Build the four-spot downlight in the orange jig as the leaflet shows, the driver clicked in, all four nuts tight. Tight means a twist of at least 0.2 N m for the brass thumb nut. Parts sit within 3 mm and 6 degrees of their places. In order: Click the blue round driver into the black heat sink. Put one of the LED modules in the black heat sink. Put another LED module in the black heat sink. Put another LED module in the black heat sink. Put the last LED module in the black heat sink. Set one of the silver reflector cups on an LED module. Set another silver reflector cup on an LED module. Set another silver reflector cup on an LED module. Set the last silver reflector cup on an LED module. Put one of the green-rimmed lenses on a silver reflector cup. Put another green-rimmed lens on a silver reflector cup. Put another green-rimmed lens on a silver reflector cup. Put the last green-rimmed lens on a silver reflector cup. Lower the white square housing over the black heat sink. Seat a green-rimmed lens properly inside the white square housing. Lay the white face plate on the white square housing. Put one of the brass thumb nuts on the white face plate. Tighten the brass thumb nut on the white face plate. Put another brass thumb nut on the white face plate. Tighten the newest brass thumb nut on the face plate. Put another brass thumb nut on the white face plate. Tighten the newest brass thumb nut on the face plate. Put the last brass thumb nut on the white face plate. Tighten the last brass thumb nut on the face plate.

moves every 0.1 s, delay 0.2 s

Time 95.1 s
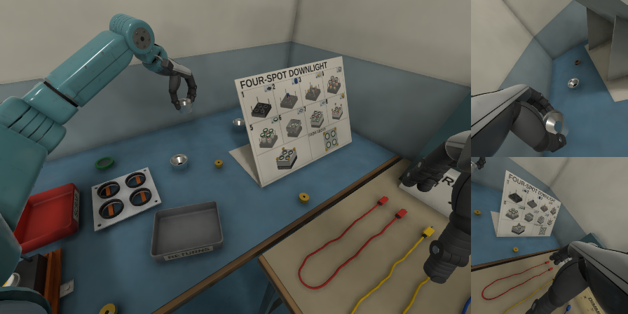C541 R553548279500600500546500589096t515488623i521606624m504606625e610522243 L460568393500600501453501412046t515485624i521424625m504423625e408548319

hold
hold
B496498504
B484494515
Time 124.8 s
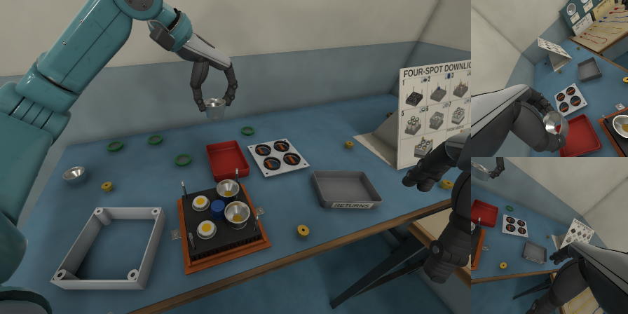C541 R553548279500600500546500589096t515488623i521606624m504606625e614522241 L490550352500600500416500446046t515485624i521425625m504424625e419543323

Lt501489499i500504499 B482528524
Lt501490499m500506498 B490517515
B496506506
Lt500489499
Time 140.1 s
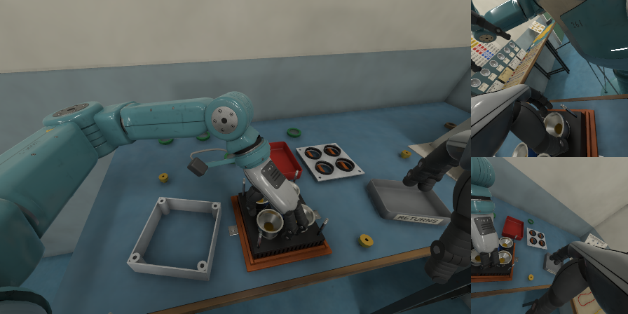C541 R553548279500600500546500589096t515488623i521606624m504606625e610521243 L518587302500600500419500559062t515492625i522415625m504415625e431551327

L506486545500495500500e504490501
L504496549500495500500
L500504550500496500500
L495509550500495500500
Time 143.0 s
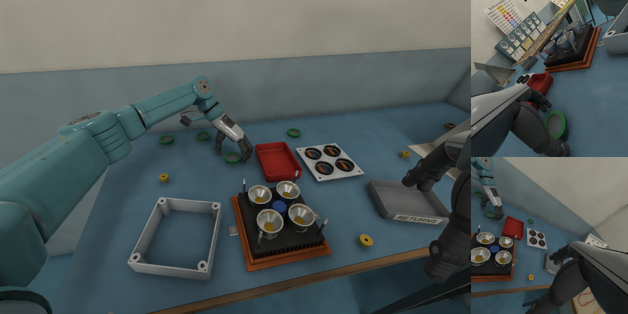C541 R553549279500600500546500589096t515488623i521606624m504606625e610522243 L498606371500600500407500536072t515497625i521410625m504410625e434557326

L500502500t500490500i500505500m500505500
Lt500497500i500504500m500504500
Lt500502500i500501500m500501500
Lt501498499i500504499m500503499
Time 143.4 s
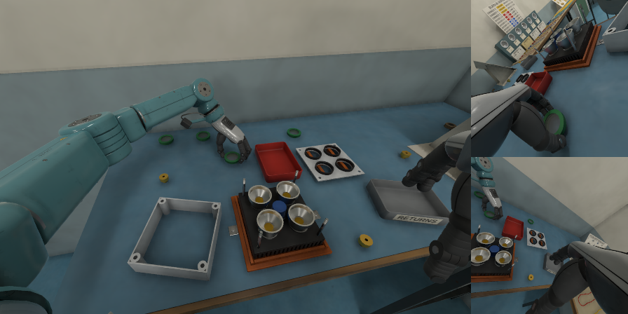C541 R553549279500600500546500589096t515488623i521606624m504606625e610522243 L498607371500600500407500536049t515486625i521422626m504422625e434558326

Lt501492499i500506499m500503499
Lt501489499i500507499m500504499
L503492497
L507478491t500488498i500508499m500506499
L514467481e491485501
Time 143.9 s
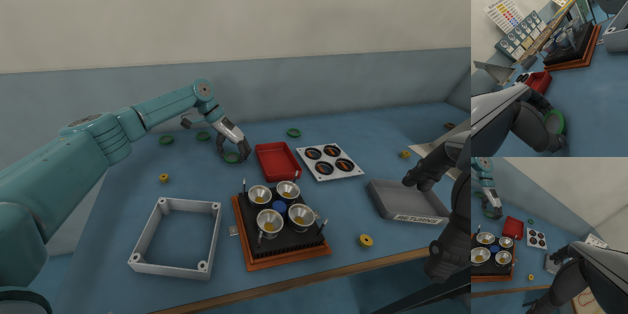C541 R553549279500600500546500589096t515488623i521606624m504606625e610522243 L498607371500600500407500536047t515486624i521424625m504423625e434558326

L520464470
L525466463t500488499
L528469461
L530472460
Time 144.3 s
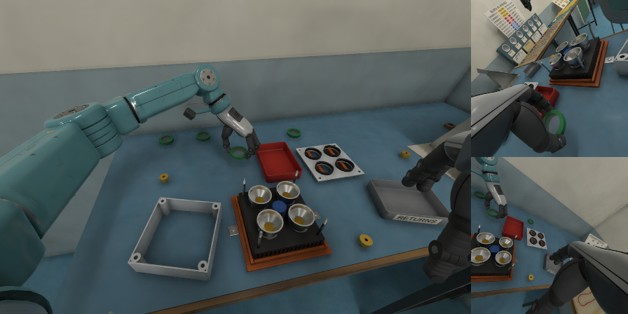C541 R553549280500600500546500589096t515488623i521606624m504606625e610522243 L505594361500600500407500535046t515486624i521425625m504424625e431553327

L529475458499501500500
L529477457e510489503
L530479457e512489503
L529486458e516492503
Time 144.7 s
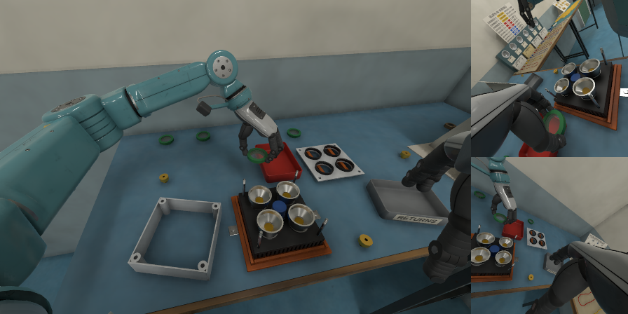C541 R553549280500600500546500589096t515488623i521606624m504606625e610522243 L517582344500600500407500536046t515486624i521425625m504424625e432550327

L529495460e517496502
L523506468
L514516481
L507518492
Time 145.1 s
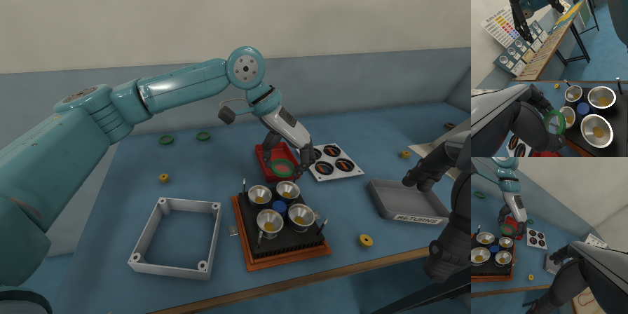C541 R553549280500600500546500589096t515488623i521606624m504606625e610522243 L529578327500600500407500536046t515486624i521425625m504424625e439546328

L502512497
L501505499
hold
hold
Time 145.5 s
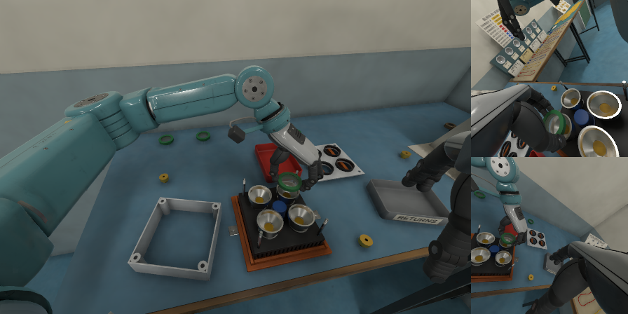C541 R553549280500600500546500589096t515488623i521606624m504606625e610522243 L532584323500600500407500536046t515486624i521425625m504424625e441549328

hold
L500503499
L500505499
L500507499
L500506499
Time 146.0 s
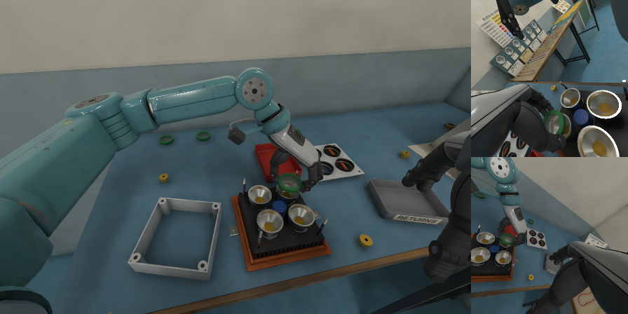C541 R553549280500600500546500589096t515488623i521606624m504606625e610522243 L532585323500600500407500536046t515486624i521425625m504424625e441550328

L500506499
L500505500
L500504500
L500503500
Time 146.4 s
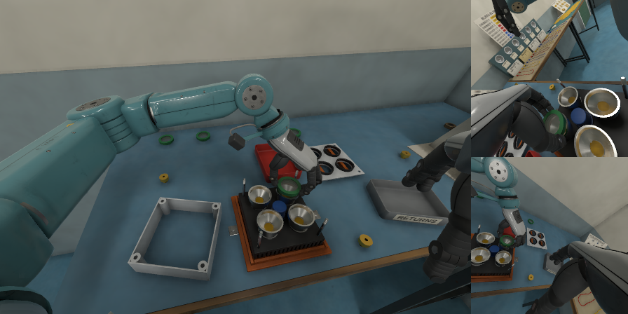C541 R553549280500600500546500589096t515488623i521606624m504606625e610522243 L532587323500600500407500536046t515486624i521425625m504424625e441551328

hold
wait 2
L500501500t500494500i500503500m500502500
Lt500501500i500501500m500501500
Li500499500m500499500
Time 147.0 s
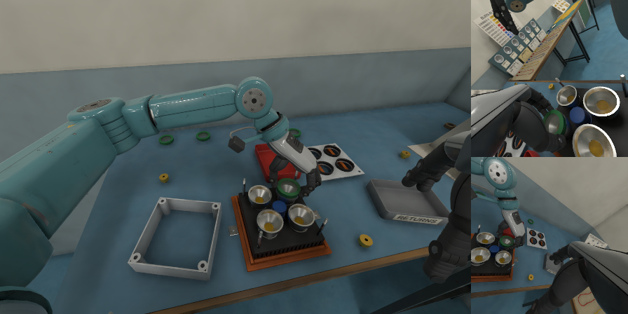C541 R553549280500600500546500589096t515488623i521606624m504606625e610522243 L532588323500600500407500536046t515486624i521425625m504424625e441551328

Lt500501500i500498500m500498500
L500499500t500501500i500497500m500497500
Lt500502500i500497500m500497500
L500497500t500506500i500492500m500493500
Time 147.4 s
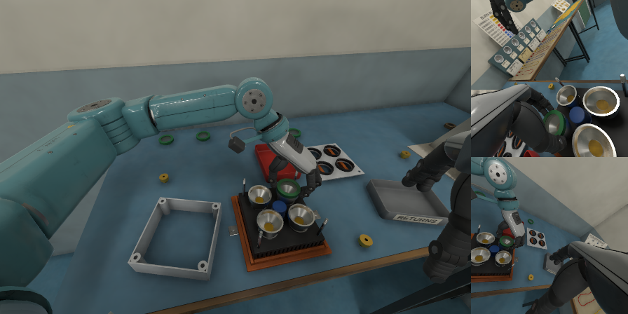C541 R553549280500600500546500589096t515488623i521606624m504606625e610522243 L532589323500600500407500536050t515488624i521423625m504422625e441551328

L500494501500499500500t500504500
L497483504500497500500
L493474509500495500500i500498500m500498500
L484475521500491500500t500506500i500494500m500493500
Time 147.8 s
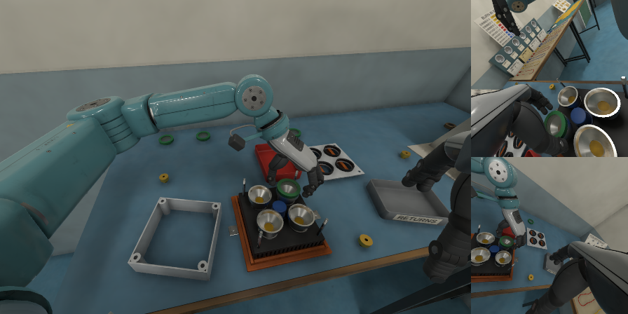C541 R553549280500600500546500589096t515488623i521606624m504606625e610522243 L532585323500600500406500535062t515492624i521415625m504415625e440550328

L475483533500487500500m500494500e476489498
L470492539500485500500e471492496
L469498541500485500500
L468504541500485500500
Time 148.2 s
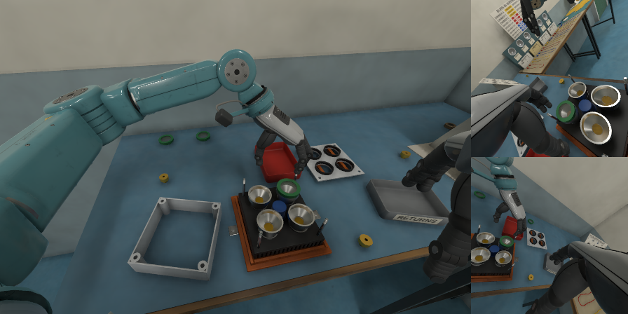C541 R553549279500600500546500589096t515488623i521606624m504606625e610522243 L523577335500600500402500518073t515498625i521410625m504409625e432545327

L467508542500485501500
L467510541500485501500
L467510540500485500500
L467511540501485500500
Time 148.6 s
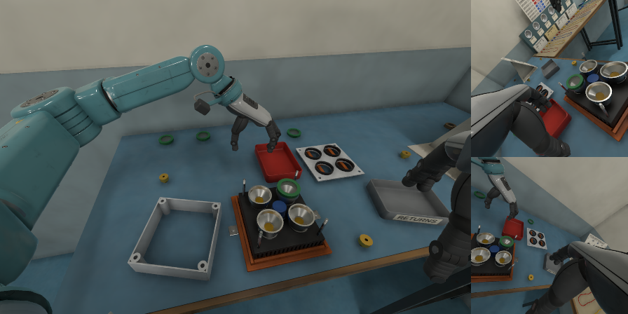C541 R553549280500600500546500589096t515488623i521606624m504606625e610522243 L511579351500600499400500499074t515498624i521409625m504409625e424546325

L467511540501485500500e486500495
L469511540500485500500e490499496
L470511541500485500500
L470512540501485501500
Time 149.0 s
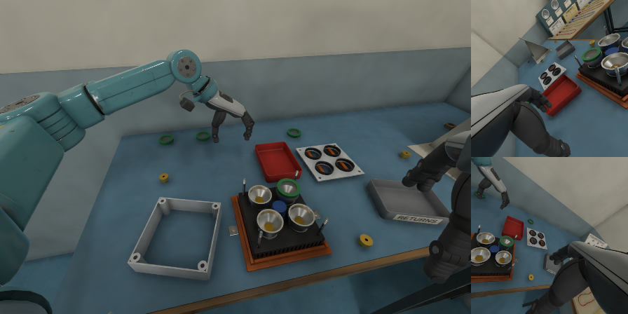C541 R553548279500600500546500589096t515488623i521606624m504606625e610522243 L495584370500600499403500474074t515498624i521409625m504409625e416547322

L470514539501485501500
L470516539501485500500
L471517539500485500500
L472519536500486500500
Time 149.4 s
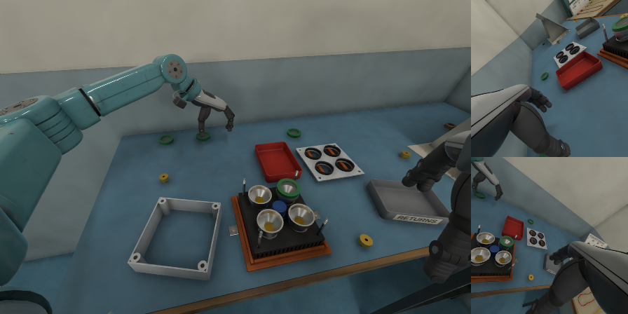C541 R553549280500600500546500589096t515488623i521606624m504606625e610522243 L484589384500600499410500456074t515498624i521409625m504409625e415548322

L475519532501488501500
L481517524501491501500
L488514516501494500500
L495510508501497500500
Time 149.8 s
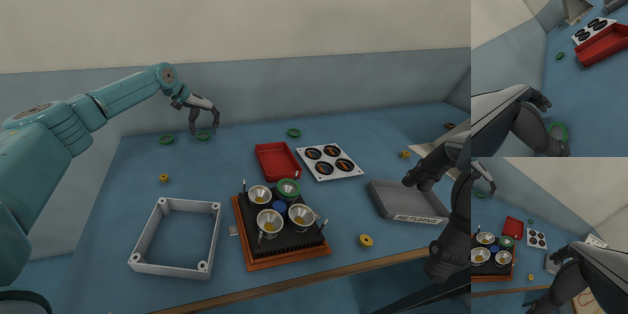C541 R553549279500600500546500589096t515488623i521606624m504606625e610522243 L472597399500600499420499440074t515498624i521409625m504409625e419551323

L498506502
L500503500
hold
hold
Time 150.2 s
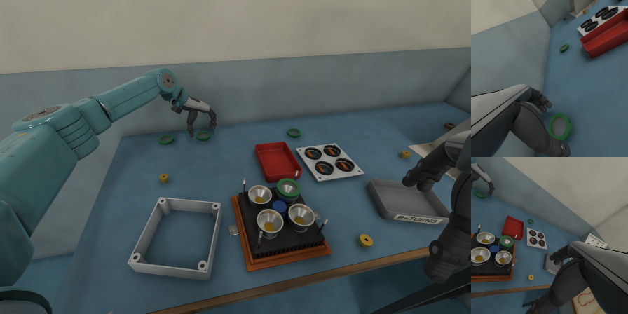C541 R553549280500600500546500589096t515488623i521606624m504606625e610522243 L470601402500600500422500437074t515498624i521409625m504409625e421553324

hold
L500504501
L499509501
L500512501e501502500
L500511501t501498500i500503500m500503500e501501500
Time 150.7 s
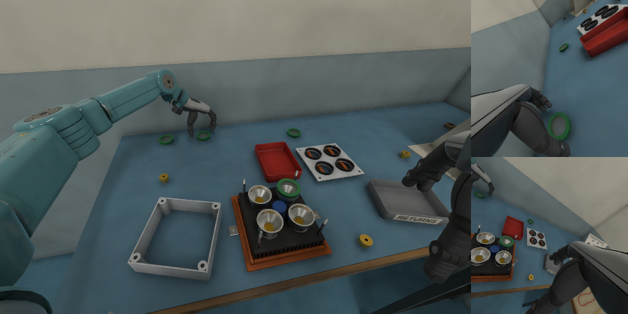C541 R553549280500600500546500589096t515488623i521606624m504606625e610522243 L470603402500600500422500437074t515498624i521409625m504409625e421554324

L500508501t501492500i500509500m500508500
L501505500t500488500i500513500m500512500
L501503499t500489500i500511500m500512500
Lt500491500i500505500m500505500
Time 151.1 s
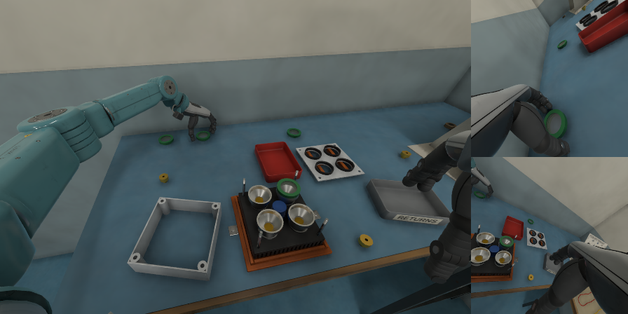C541 R553548279500600500546500589096t515488623i521606624m504606625e610521243 L470606402500600500422500437059t515491625i521418625m504416625e422554324

Lt500497500i500503500m500504500
Lt500500499m500501500
Lt500496499i500505499m500503499
Lt500490499i500507499m500504499
Lt500489499
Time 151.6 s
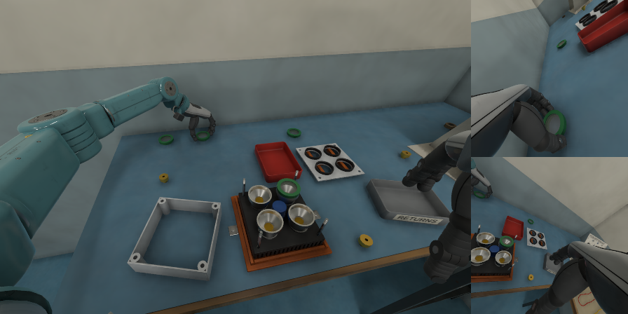C541 R553548279500600500546500589096t515488623i521606624m504606625e610522243 L470607402500600500422500437049t515487624i521423625m504422625e421554324

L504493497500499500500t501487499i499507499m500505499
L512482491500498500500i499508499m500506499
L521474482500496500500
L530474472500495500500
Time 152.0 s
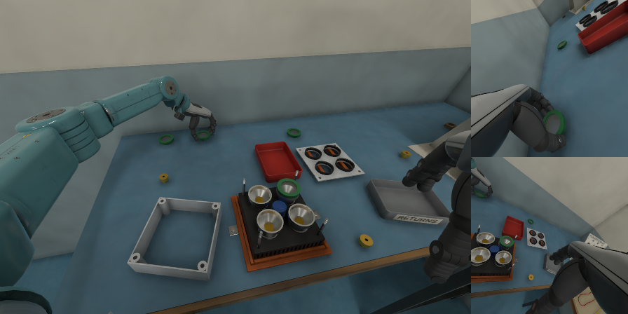C541 R553548279500600500546500589096t515488623i521606624m504606625e610522243 L472605401500600500423500436046t515485624i521424625m504423625e421554323

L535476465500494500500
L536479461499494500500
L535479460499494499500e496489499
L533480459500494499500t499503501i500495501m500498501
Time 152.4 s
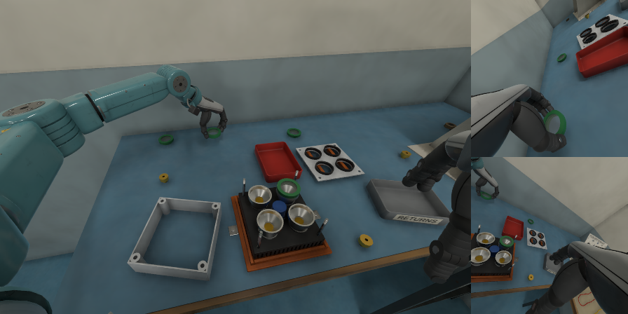C541 R553548279500600500546500589096t515488623i521606624m504606625e610522243 L484594389500600500428500431043t516484624i521427625m504424625e416550322

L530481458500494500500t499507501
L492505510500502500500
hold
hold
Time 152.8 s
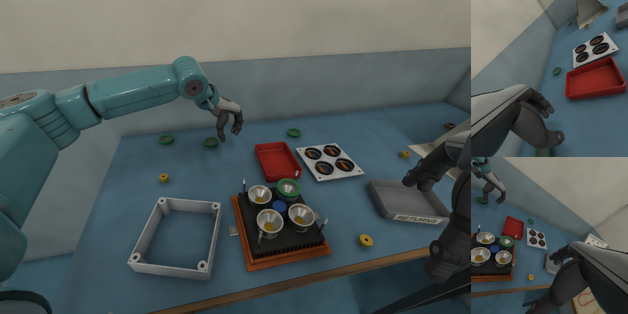C541 R553548279500600500546500589096t515488623i521606624m504606625e610522243 L497586373500600501433501426040t515481624i521426625m504425625e415546322

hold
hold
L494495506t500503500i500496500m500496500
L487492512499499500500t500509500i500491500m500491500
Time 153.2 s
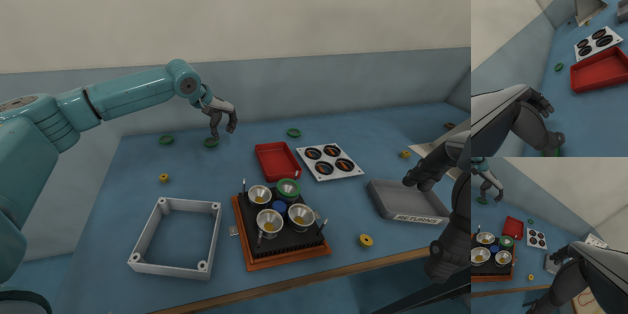C541 R553548279500600500546500589096t515488623i521606624m504606625e610522243 L491590381500600501430501428042t515482624i521425625m504425626e415547322

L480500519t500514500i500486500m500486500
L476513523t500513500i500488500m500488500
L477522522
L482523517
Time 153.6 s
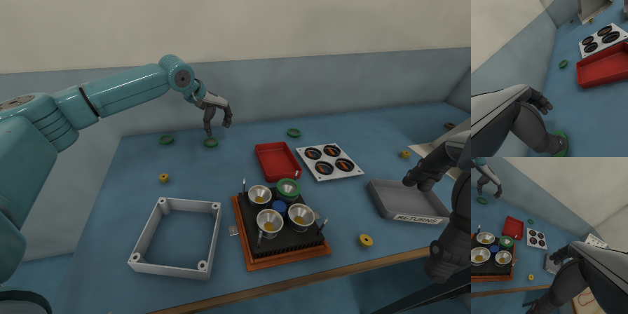C541 R553548279500600500546500589096t515488623i521606624m504606625e610522243 L484590388500600500431500428067t515494624i521412626m504412626e414548322

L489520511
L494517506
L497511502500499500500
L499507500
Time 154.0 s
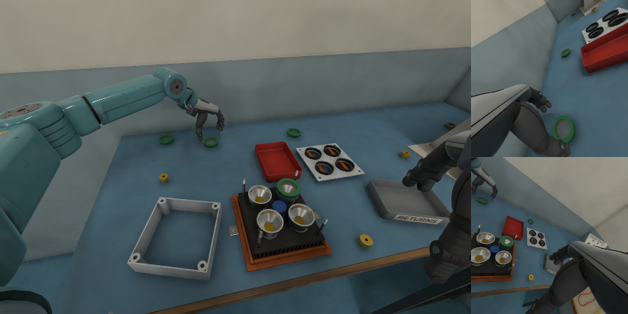C541 R553548279500600500546500589096t515488623i521606624m504606625e610522243 L479598393500600500431500428074t515498624i521409625m504409626e415550321

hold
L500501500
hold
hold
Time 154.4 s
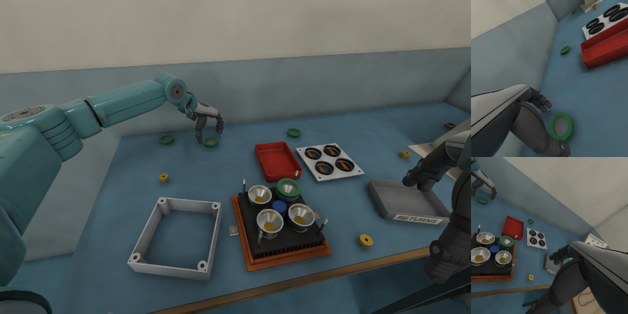C541 R553548279500600500546500589096t515488623i521606624m504606625e610521243 L478601393500600500432500427074t515498624i521409625m504409626e415552321

L501505498
L501510497e498500499
L501513497
L501512498t500497500i500502500m500503500
L500509499t500491500i500508500m500508500
L500506500t500488500i500512500m500512500
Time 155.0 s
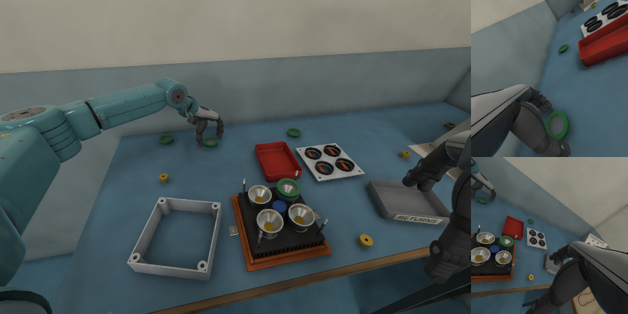C541 R553548279500600500546500589096t515488623i521606624m504606625e610521243 L478604392500600500432500427074t515498624i521409625m504409626e414552321

Lt500488500i500511500m500512500
L501502500t500498500i500501500m500501500
Lt500494499i500503499m500502499
Lt501490499i500506499m501503499
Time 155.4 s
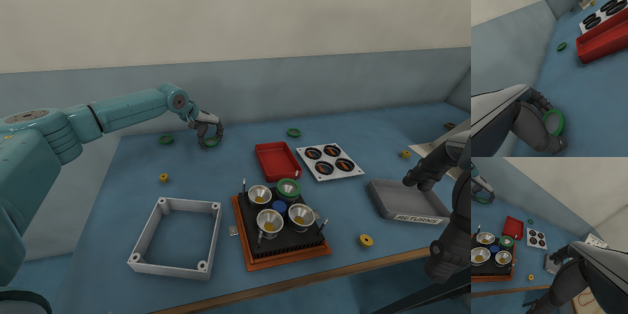C541 R553548279500600500546500589096t515488623i521606624m504606625e610521243 L479607392500600500432500427050t515486624i521421626m504421626e414553321

Lt501488499i500508499m501505499
Lt501489499i500508500m500506499
hold
L501491498t500489498
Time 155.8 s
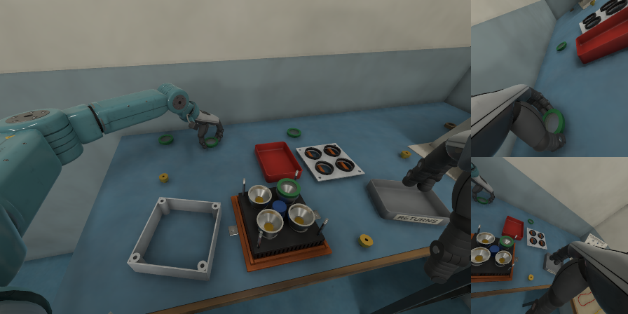C541 R553548279500600500546500589096t515488623i521606624m504606625e610521243 L479607392500600500432500427047t515484624i521422625m504421625e414553321

L503476494500499500500
L507464485500497500500i500507499
L513461472500496500500
L519464463500496500500
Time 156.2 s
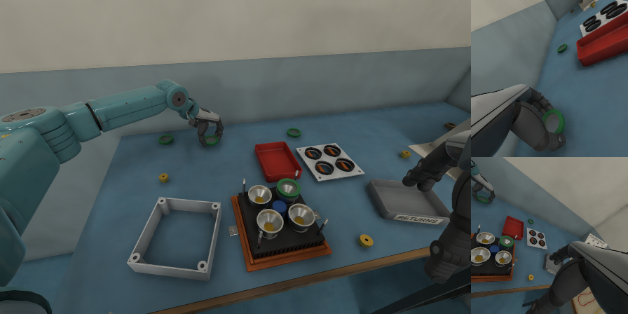C541 R553548279500600500546500589096t515488623i521606624m504606625e610521243 L479603391500600500432500427046t515484624i521423626m504422625e413552321

L522469458500496500500
L524474456500495500500e499488500
L525478454499495500500e503489502
L524482452499496500500e505491503
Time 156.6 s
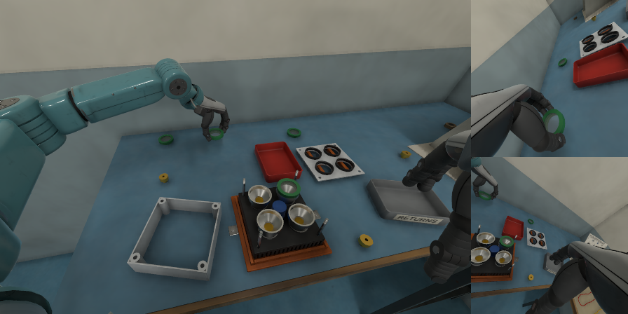C541 R553548279500600500546500589096t515488623i521606624m504606625e610521243 L486588377500600500436500423046t515484624i521423625m504422625e409546319

L524485450499496500500
L525486449499495500500
L527487450499495500500
L528490450499496500500
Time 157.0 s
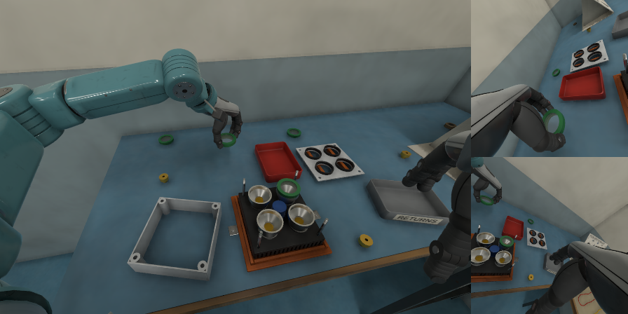C541 R553548279500600500546500589096t515488623i521606624m504606625e610522243 L497580356500600500442500419046t515484624i521423625m504422625e411543320

L528493450500496500500
L526499452500496500500e539491511
L523506454499496501500
L516513464499496501500
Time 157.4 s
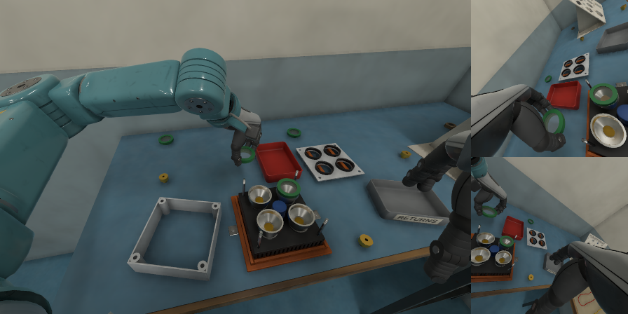C541 R553548279500600500546500589096t515488623i521606624m504606625e610521243 L508575335501600500448501415046t515484624i521423625m504422625e423540325

L509519478
L504518490499499500500t502488499i499507499
L501512497
L500506499
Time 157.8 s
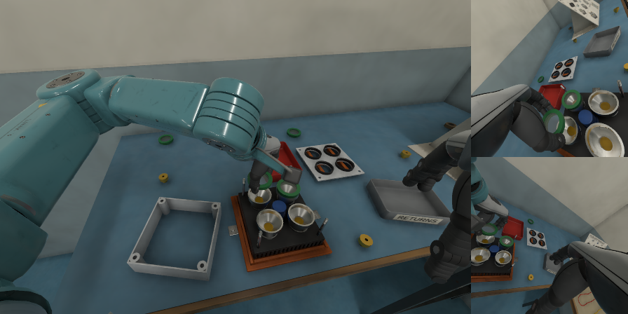C541 R553548279500600500546500589096t515488623i521606624m504606625e610521243 L515580320500600500452500412046t515484624i521423625m504422625e437540328

L500502500
hold
hold
L501503501
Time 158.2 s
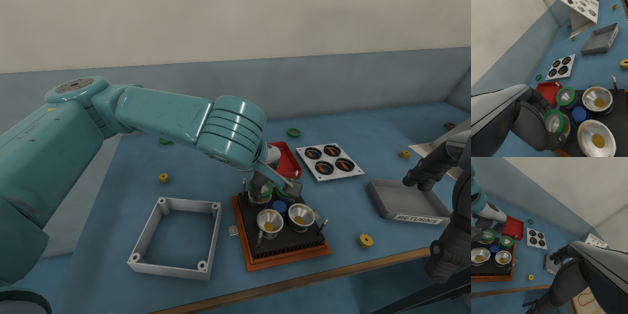C541 R553548279500600500546500589096t515488623i521606624m504606625e610521243 L516583319500600499452500412046t516484624i521423625m504422625e437542328

L501506501
L501508500t500488499
L500508500
L500507500
L500506500
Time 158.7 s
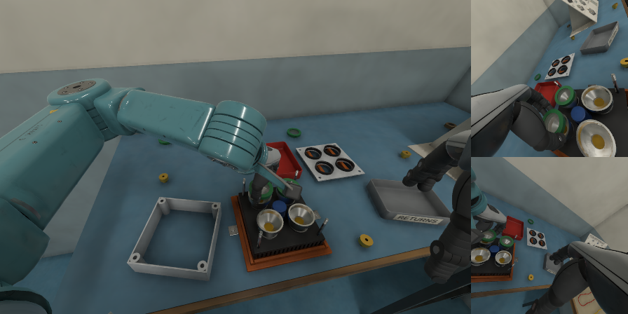C541 R553548279500600500546500589096t515488623i521606624m504606625e610521243 L516586319500600499452499412046t516484625i521423625m504422625e438544328

L500505500
L500503500
hold
hold
